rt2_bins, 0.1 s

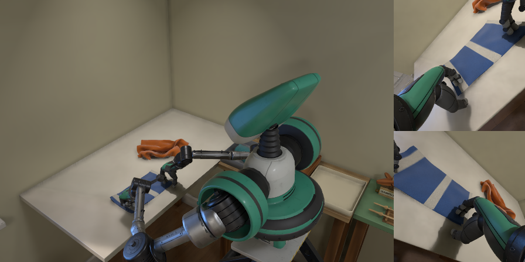R 556 -103 21, -3 0 -100, 100 -5 -3, 41, tips 15 19 124, 24 75 125, 6 75 125, -10 40 66, -21 39 59. L 560 116 20, -3 1 -100, -98 21 3, 41, tips 15 -19 124, 24 -75 125, 6 -75 125, -10 -41 66, -21 -39 60. Base. Camera -325 833 1072, 52 -68 -51, -79 -61 0

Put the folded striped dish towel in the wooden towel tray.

0 128 128 127 128 128 128 145 128 128 128 128 128 128 128 128 128 128 128 128 128 128 128 128 128 127 128 128 128 145 128 128 128 128 128 128 128 128 128 128 128 128 128 128 128 128 128 128
